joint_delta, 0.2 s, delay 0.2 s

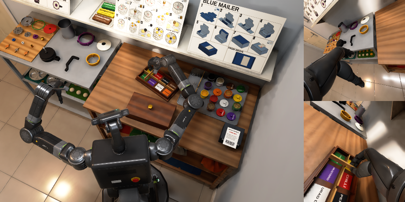R joints 101 42 -72 68 95 -64 -19, 694 -229 70, 7 7 -100, 74 67 10, 0, tips 15 39 124, 24 54 126, 7 54 125, -10 42 56, -22 42 51. L joints 97 58 -30 111 75 -116 38, 479 328 228, 0 0 -100, -100 0 0, 96, tips 15 12 123, 21 -106 124, 4 -106 125, -13 -107 122, -28 -104 102. Torso joints 129. Base. Camera -338 -150 1471, 49 -3 -87, -11 -99 -3

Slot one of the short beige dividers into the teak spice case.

R494509502510500503500499t502515494i498493497m499494497r500500500l500500500 B500500500
